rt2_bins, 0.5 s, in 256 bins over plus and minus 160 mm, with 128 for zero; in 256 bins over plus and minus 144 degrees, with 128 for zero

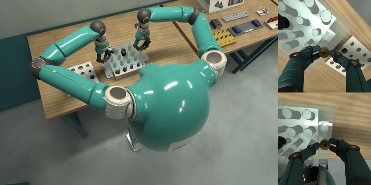R 394 -70 995, 0 -4 -100, 11 -99 4, 23, tips 0 -21 146, 12 19 147, -12 19 147. L 395 173 994, 2 -3 -100, -57 82 -4, 23, tips 0 21 145, 12 -19 147, -12 -19 147. Base. Camera -211 302 1771, 37 -26 -89, -43 -90 8

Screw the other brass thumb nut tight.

0 127 127 129 128 128 165 181 128 123 128 128 133 128 128 133 128 127 127 128 128 128 165 184 128 132 128 128 123 128 128 124 128 128 128 128
